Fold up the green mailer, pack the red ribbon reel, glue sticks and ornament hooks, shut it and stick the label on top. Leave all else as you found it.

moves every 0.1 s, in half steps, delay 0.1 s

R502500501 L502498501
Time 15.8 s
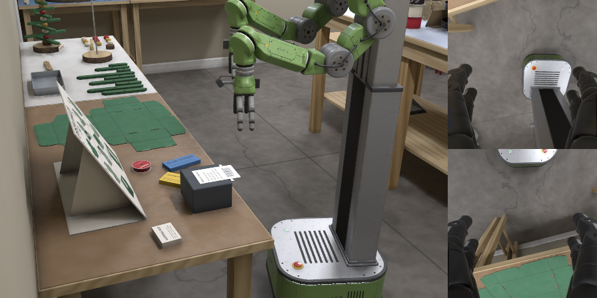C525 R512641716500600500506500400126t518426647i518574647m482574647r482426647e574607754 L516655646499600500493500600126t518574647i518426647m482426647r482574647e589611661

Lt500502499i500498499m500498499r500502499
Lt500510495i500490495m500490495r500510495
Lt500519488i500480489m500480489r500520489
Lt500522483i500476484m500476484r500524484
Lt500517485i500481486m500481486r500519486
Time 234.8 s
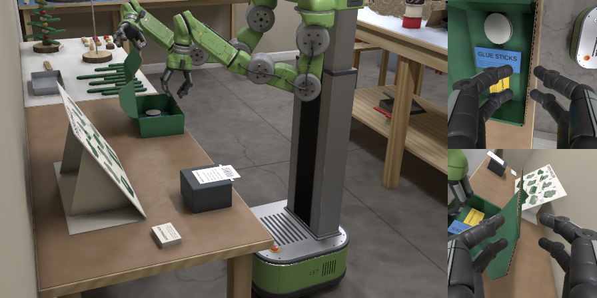C525 R411616726508535407422444472045t519470647i518531647m482531646r482470647e473637785 L455653702481598494594520529032t518525646i518477646m482476646r482522646e533630701

R452514535552524449500m500499500 L516482378491538511500t500500501i500497500m500498501r500504500
R452514537552526449500m500499500 L515482381489536512500
R454516536550526452500 L512478384491534511500
R475530516541520463500 L505472390492532509500
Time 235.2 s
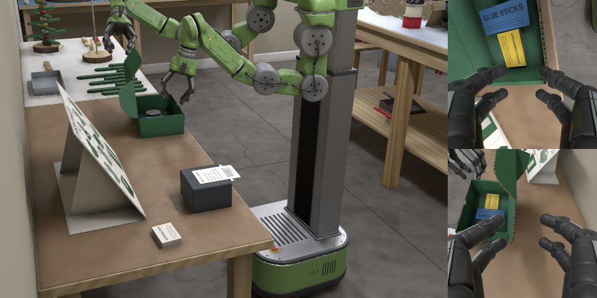C525 R400620734513563423404489475046t519469646i518531647m482531647r482469647e464616785 L457648676470595494595530500040t518528647i518472646m482472647r482528646e536636691

R501546483525512480500 L498466394495528504500
R511540474514506492500 L494464402498524501500
R508516485 L491462413501520502500
L494474445501512502500
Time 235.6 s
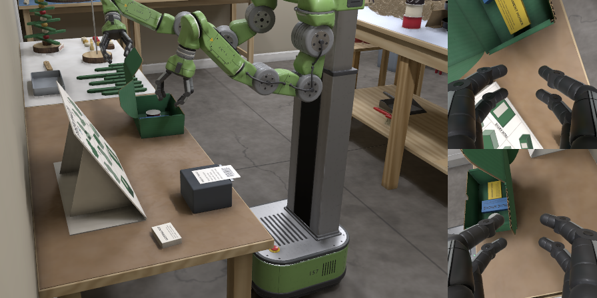C525 R399629733517573434402508483046t519469646i518531647m482531647r482469647e461608781 L455641654467594499593532480040t518528647i518472646m482472647r482528646e532632679

R504500501 L501488481
L502494499
hold
Rt500501500i500499500m500499500r500501500
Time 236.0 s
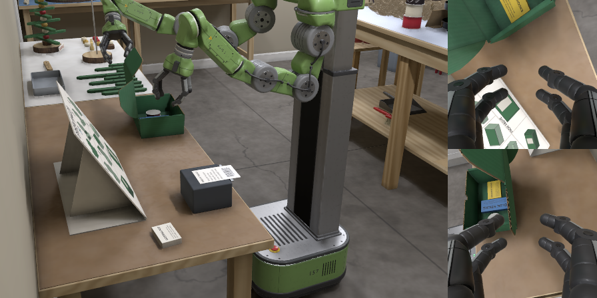C525 R399629733517573434402507483046t519469646i518531647m482531647r482469647e462609781 L454638649466594500592533476040t518528647i518472646m482472647r482528646e530629675

R517514495500506500500i500498500m500498500r500502500 Le502496501
R537534491500512500500t500510498i500485497m500486497r500515497
R541540484t500503500i500497500m500497500r500503500
R528534475498498501500t500506500i500495500m500495500r500504500
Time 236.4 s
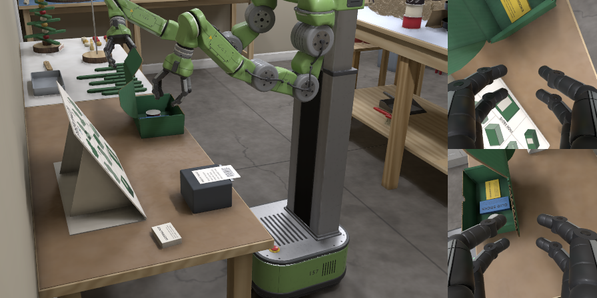C525 R403634731513573433401507488033t519475645i518524646m482524645r482477646e466616780 L454639649467594500592533477040t518528647i518472646m482472647r482528646e531628675

R514528477498492499500t500508501i500494501m500494501r500506501 L489488497497510497500
R507520481499490498500t500505501i500495501m500496501r500504501 L469474493495524489500t500499500
R505512488500490500500t500504500i500495500m500496500r500504500 L456464492494532485500
R503504495500490500500t500505500i500495500m500495500r500505500 L454460493494534485500
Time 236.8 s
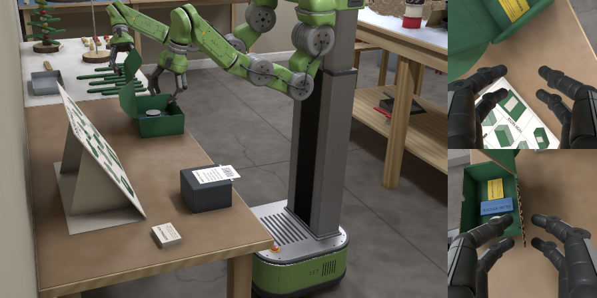C525 R406640726517573433402507483022t519481647i518519647m482520647r482481647e468621778 L449635648472596502590527465039t518528646i518472646m482472647r482528646e527623674

R504498499498492501500i500494500m500495500r500505500 L456458492494534487500
R504496501498494501500t500505500i500495500m500495500r500505500 L456456492494536487500m500501500r500499500
R509498504498494507500t500505500i500495500m500495500r500505500 L455460496494534487500i500501500
R514496504496492514500t500505500i500494500m500495500r500505500 L455464503492532488500
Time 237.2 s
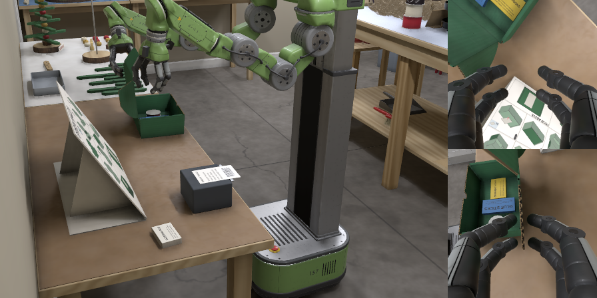C525 R406640726520572434403506477011t519487646i518514647m482515647r482486647e467620778 L439627647485599504580515441039t518527646i518472646m482472647r482528646e514605670

R519498507494494521500t500505500i500495500m500495500r500505500 L459474516493526492500e454446505
R521498508492498523500t500505500i500500499m500495500r500505500 L465484529497518497500
R523500508494498521500t500505500m500495500r500505500 L471494538498510499500
R520500505494498516500m500495500r500500499 L478500540
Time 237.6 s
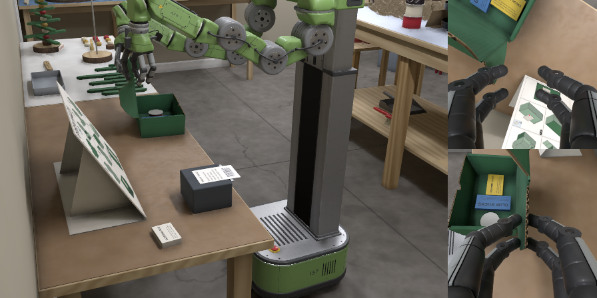C525 R410640727511572431404490474002t519493647i518512647m482509647r482491647e472627779 L430622651492600503569507428038t518527646i518473646m482473647r482527646e504592671

R511500503496500509500t500506497i500486495m500490495r500511495 L480504539
Rt499515491i500471486m500475485r500526485 L481504535
Rt499524483i500459473m500464472r500539472 L488502522
R504498499t500526481i500458470m500462470r500542469 L498500509
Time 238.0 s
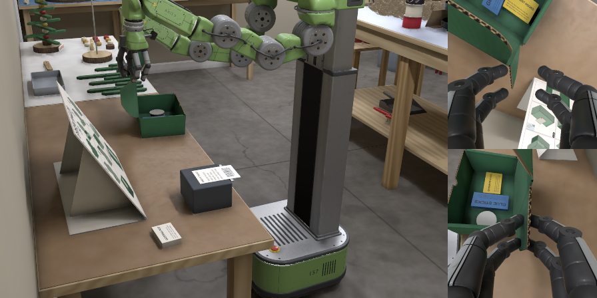C525 R411640728507571430405484475000t519497645i518510646m482505646r482492646e476632780 L425623659493600502569507428038t518527646i518473646m482473647r482527646e500592676

hold
Rr500540470
hold
hold
R502498499
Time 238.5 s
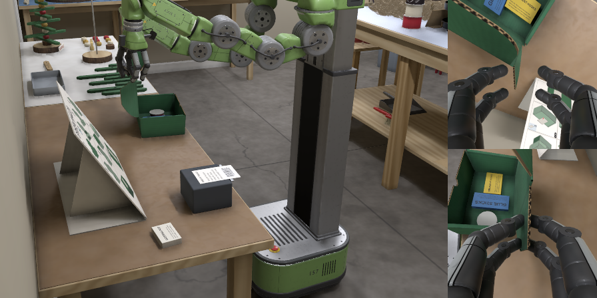C525 R411640728507571430405484475000t519498644i518510646m482505645r482493645e476632780 L425623660492600502569507428038t518527646i518473646m482473647r482527646e500592676

hold
R502498499 L506500500
hold
hold
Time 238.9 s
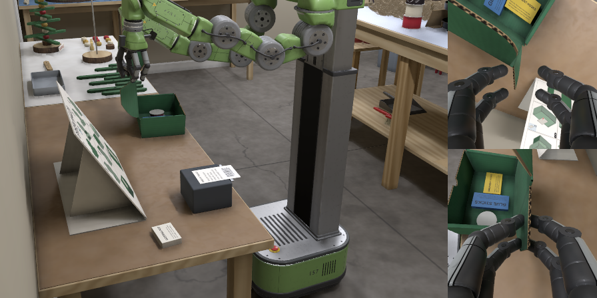C525 R411640728507571430405484475000t519498644i518510646m482505645r482493645e475632780 L425623660492600502569507428038t518527646i518473646m482473647r482527646e500592676

L494506495511504503500t500499500m500501500
L486514489524508503500t500498499i500503499m500504499r500497499
L483516486528510504500t500491498i500513497m500513497r500487497
L483518486527510507500t500496500i500504500m500503500r500496500
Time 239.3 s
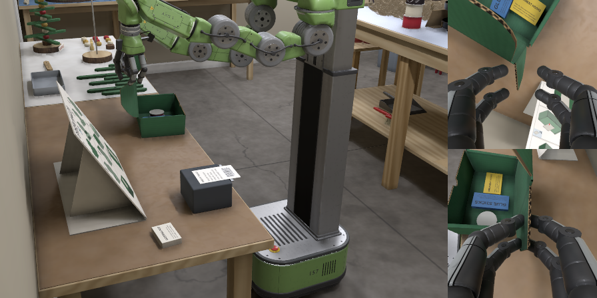C525 R411640728507571430405484475000t519498644i518510646m482505645r482493645e475632780 L422626659492599514566516426035t518526646i518475646m482475646r482525646e499591673

L490526495519506507500t500497501i500502501m500502501r500498501e497492476
Rt499524483i500458469m500462471 L500534506510502505500t500497500i500504500m500505499r500496500
L501534510t500500501i500499501m500500501r500500501
L500530508t500496501i500503501m500504501r500497501
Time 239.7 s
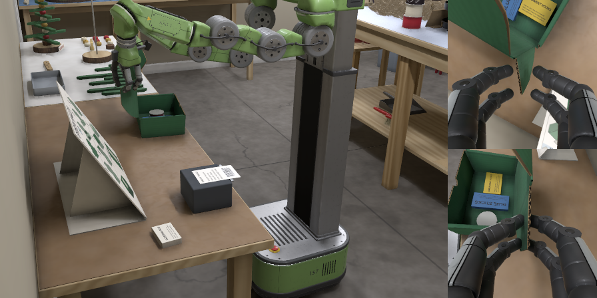C525 R411640728507571430405484475000t519497645i518509646m482505645r482493645e475632780 L419632658489596526562527426022t518520646i518481646m482482646r482519646e498590668

L502520506i500503501r500497501
L505510503t500495500m500505500r500496500
Lt500494500i500505500m500506500r500495500
L507500502500496500500t500494500i500505500m500506500r500495500
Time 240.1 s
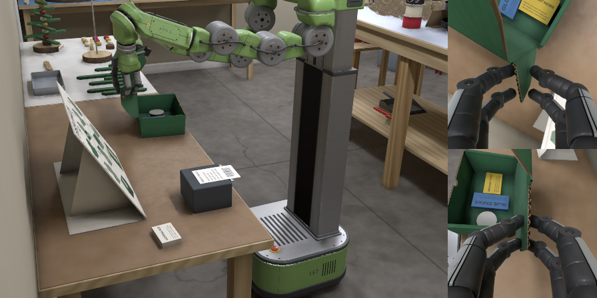C525 R411640728507571430405484475000t519497645i518509646m482505645r482493645e475632780 L419636659489596526562527426016t518516647i518484647m482485647r482516647e498595668

R501498498499498502500 L512498497497474497500t500494500i500505500m500506500r500495500
R497498497499496502500 L519500492491446492500t500494500i500505500m500506500r500495500
R496498495500494500500 L524498489490422486500t500494500i500505500m500506500r500495500e513518517
R496498493500494500500 L526498488492408481500t500499499i500505500m500501499r500495500e509502516
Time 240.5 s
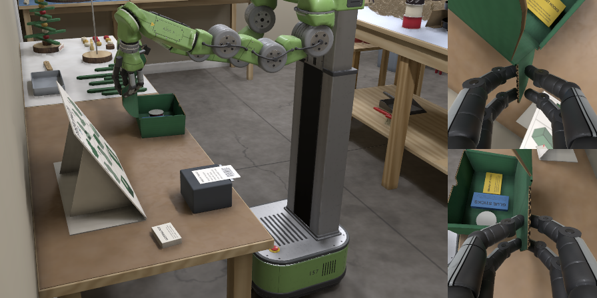C525 R410640727508571430405484473000t518497645i518509646m482505645r482493645e474632780 L421636658486597518581521446004t518509648i518490647m482490647r482510647e500598670

R493498492501494502500 L527500492494406481500i500505500r500495500e504492513
R493498490501494502500 L527500494498408480500t500485493i500515492m500519491r500485492e498490509
R495498491500494500500 L528498496500418479500t500473486i500529481m500535479r500471481e492490502
R495498491498494501500 L529498498503430480500t501465478i500538469m500545466r500462469e494488500
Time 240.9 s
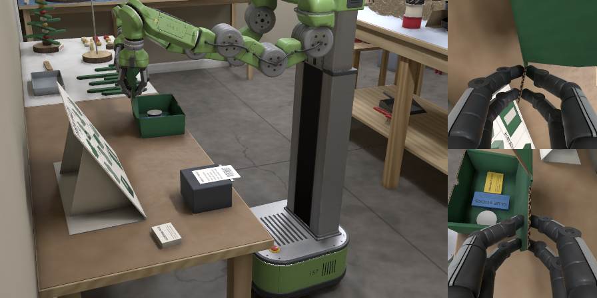C525 R408640726512571430407484468000t518497644i518509646m482505645r482493645e471629779 L426636655493599507599506511000t518509647i518495646m482491647r482505646e502598673

R495498489499494502500 L527496500503440489500m500543467e504494499
R495500491501494502500 L525496501501448496500m500543468
R498498492 L521498502502458499500t500469479
R496498495500496500500 L517498501502470499500
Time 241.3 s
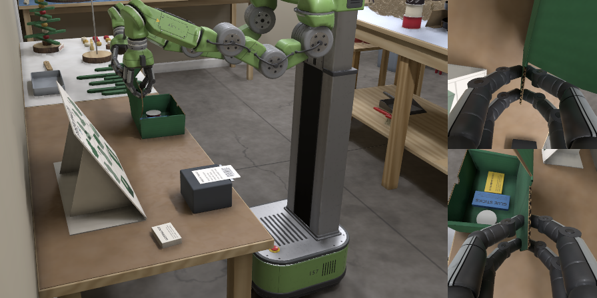C525 R406640724515571431408484464000t518497644i518509646m482505645r482493645e468626777 L431636654497600506586500551000t518507647i518495645m482493646r482505645e503597673

L511500501500484500500
hold
Rt500524484i500458468
hold
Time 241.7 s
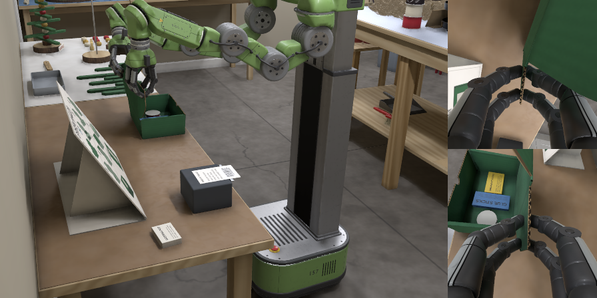C525 R406640723516571431409484463000t518497644i518509646m482505645r482493645e467625777 L432636654496600506580500560000t518507647i518495645m482493646r482505645e506597674

Lt500474485i500532477m500535477r500468478
Lt500489495i500514493m500515493r500486493
Lt500501500i500500501m500500501r500500501
Lt500501500i500499500m500499500r500501500
Lt500501499i500499499m500499499r500501499
Lt500501499i500498499m500499499r500501499
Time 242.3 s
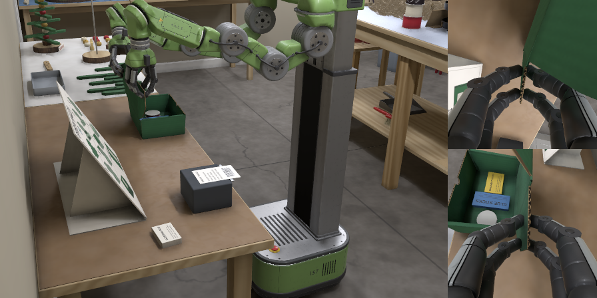C525 R406640723516571431409484463000t519497645i518509646m482505645r482493645e467625777 L432636654496600506580500560001t518510647i518493647m482490647r482507647e506597674

Lt500502499i500497499m500498499r500502499
Li500498500r500502500
L504498501502500501500
L504498499508502506500
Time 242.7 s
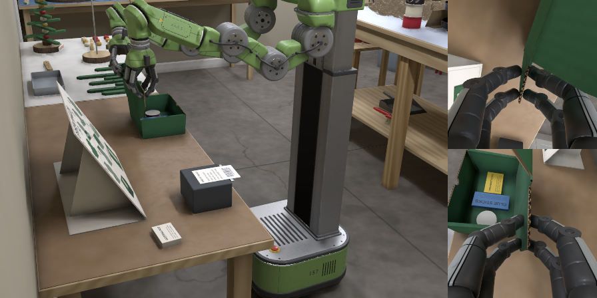C525 R406640723516571431409484463000t519497644i518509646m482505645r482493645e467625777 L432636654496600506580500560005t518512646i518491645m482488646r482508645e506597674

L503502497519504513500
L507508494532504524500m500501500
Ri500457467m500463472 L510512491543502531500
L512514490548500534500
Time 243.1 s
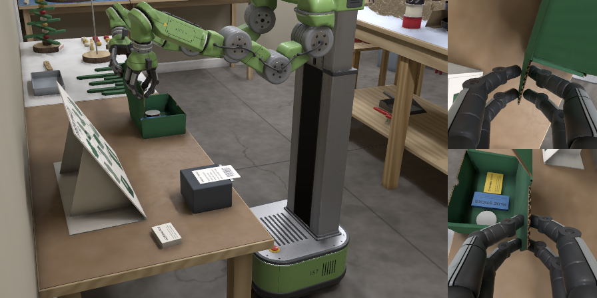C525 R406640723516571431409484463000t519497644i518509646m482505645r482493645e467625777 L432637654486597520581500558006t518512646i518491646m482488646r482509646e509601670

L508516493548500536500t500498500i500500501m500502500r500500501
L507514496543500531500t500496500i500503501m500505500r500497501
L506512498534500523500t500495500m500502500
L504506499521500515500t500501500i500505500m500499500r500495500
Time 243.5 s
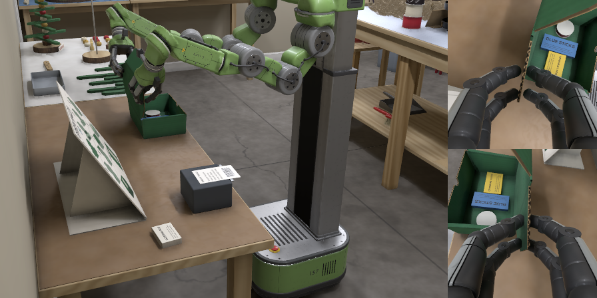C525 R406640723516571431409484463000t519497645i518509646m482505645r482493645e467625777 L433640653464579550581500558004t518511647i518491646m482489647r482509646e519612661

Lt500495498i500507497m500508497r500494497e497542488
Lt500483491i500522487m500526487r500478487
Lt500472483i500535474m500539474r500466474
Lt500470480i500537470m500541469r500463470
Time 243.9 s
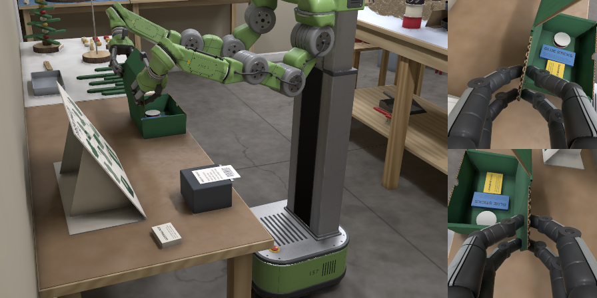C525 R406640723516571431409484463000t519497644i518509646m482505645r482493645e467625777 L433640653460572557581500558000t518510646i518495646m482490646r482505646e521617659

Lt500471481i500537471m500540470r500463471
hold
R505498503500504500500 L504498501500496500500t500472482
R519498507500532494500e502504499 L509498504499482502500r500464472e518532511
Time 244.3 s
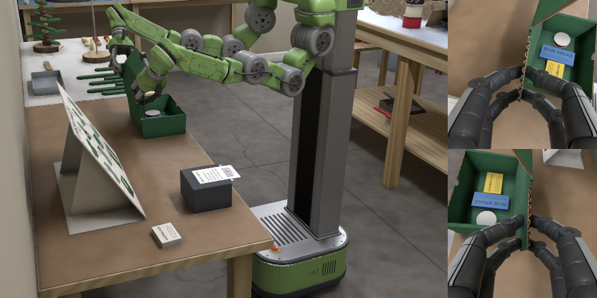C525 R406640723516571431409484463000t519497644i518509646m482505645r482493645e467625777 L433641653460572557582500558000t518508645i518496645m482492646r482504645e520617660

R537498512499566484500e529512506 L517498509497466505500e538558529
R542494507501582481500 L524494518499452502500
R532492497501586483500t500524484r499538471 L524490524502440499500
R527492486500586485500 L520492532502434499500
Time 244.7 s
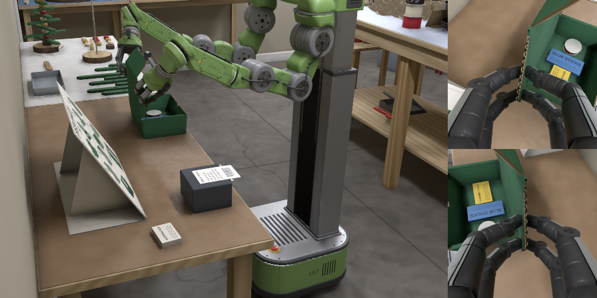C525 R410640724494571430400494502000t519496645i518508646m482506646r482494645e481633779 L435640655447572545566502575000t518508645i518495645m482492645r482504645e528626666

R528498481498584492500 L513498536502432501500
R531502476496576501500t500527483i499460468r499537472 L506500540502436506500
R529504473495570506500 L502502541498440509500
R526506469494570508500 L497504540500436513500
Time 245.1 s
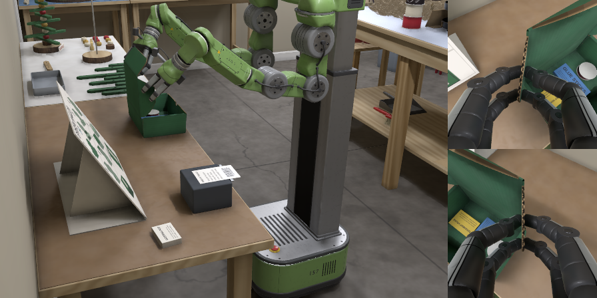C525 R415639722457571445421500561000t519495645i518507645m482506646r482494645e499643775 L439640660431571514521501598000t518507645i518495645m482492645r482504644e540636680

R523506466491570511500 L495506539500430515500t500475484
R521510471488562516500 L496508535498438521500
R519514478485548521500 L498512530496452528500
R521520487483530528500 L507520525493468533500
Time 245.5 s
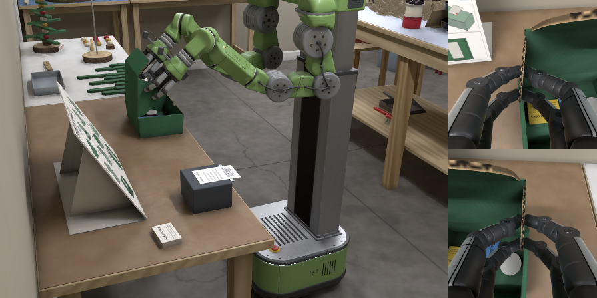C525 R419640718429564470462500592000t519496645i518508645m482506645r482494645e511651769 L439641666426563477471501596000t518506645i518494645m482492645r482504644e547644691

R524524495483514534500 L516526518488484539500i500539470
R525534501483502542500 L521534515483498542500i500540469r500464473
R524542505485494548500t500521487i499465476m499468479r499532479 L522542512480508545500
R523546508489488549500t500509496i500485493m500487494r500513494 L523544508476514545500
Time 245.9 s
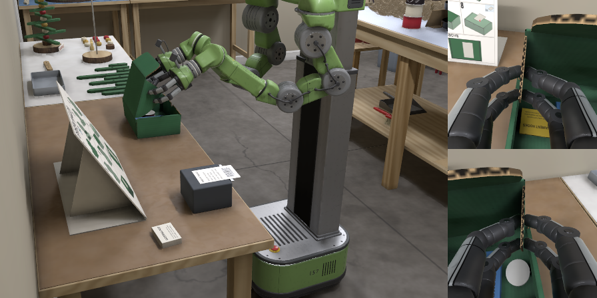C525 R423645717412540476476505597000t519496645i518508645m482506645r482494645e524664775 L441645669417540461456497590000t518506645i518494645m482492645r482504644e560656696

R521542508493486546500t500499500i500500501m500500501r500500501 L523542506474514541500i500539470
R514528504497488532500t500499500i500501500m500501500r500499500 L514528506481510527500
R506514500t500498499i500500499m500501499r500499499 Li500540469
Rt500498500i500500499m500501499r500499499
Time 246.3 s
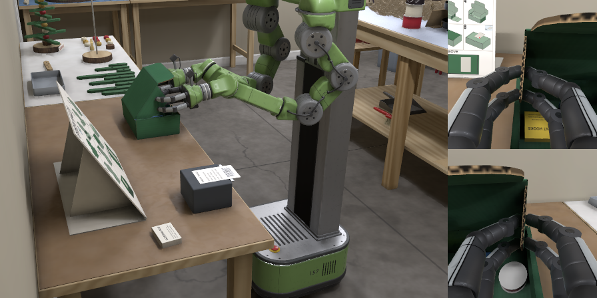C525 R427651719406510467467502594001t519494646i518511647m482508647r482492647e538673788 L445652670407510465465500593000t518506645i518494645m482492645r482504644e577667696

Rt500497500i500500498m500502499r500498499 L501504502498502501500
hold
Rt500498500m500501500
hold
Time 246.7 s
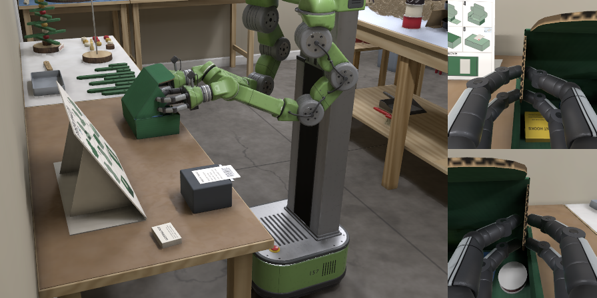C525 R427652719406509466466501594006t519492645i518514646m482511646r482490645e539674788 L445652670407509465465500594000t518506645i518494645m482493645r482504645e577667696

Rt500497500i500500499m500502499r500497500
Rt500490501i500507500m500509500r500491501 L501502502497500503500
Rt500495501i500503500m500506500r500496501 L503504503
Rt500492501i500508500m500510500r500492501 L503504503497502505500
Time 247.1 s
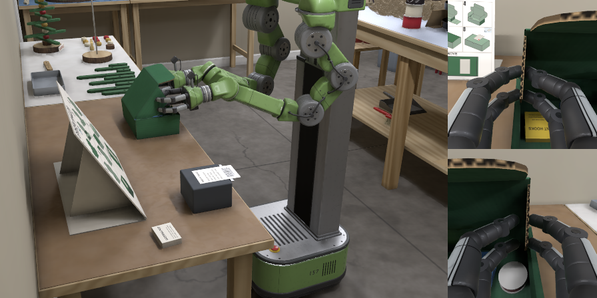C525 R427652719406509466466501594013t519487646i518516646m482515646r482487645e539674788 L445653670407508465465500594000t518506645i518494645m482493645r482505645e577668696

R504498501t500494500i500508500m500509500r500493500 L502504501497502505500
R516496506t500494500m500508500r500494500 L502502501497500503500
R533494513i500501500m500501500 L502502501
R552492522i500498500m500497500
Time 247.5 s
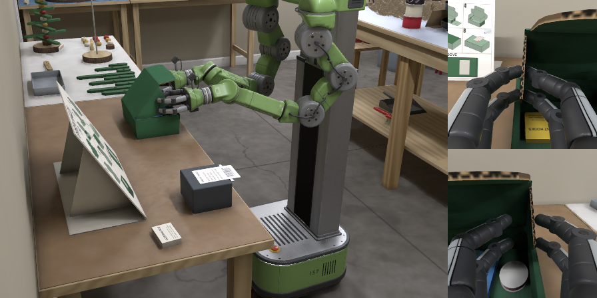C525 R428652719406509466466501594031t519478646i518525646m482526646r482479646e539674789 L445653670406506465465500594000t518506645i518494645m482493645r482505645e578668696

R563492529502500499500t500498500i500500501m500498500r500497500
R534490546512492490500 Li500540468r500464474
R494486564525484480500
R480482560525482480500
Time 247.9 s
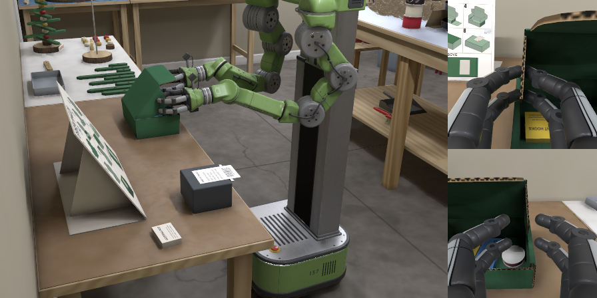C525 R438650726408514464464499593033t519476646i518525647m482525646r482476646e548671797 L446653670406505465465500594000t518506645i518494645m482493645r482505645e578669696

R488486531516488489500
hold
hold
R502500501
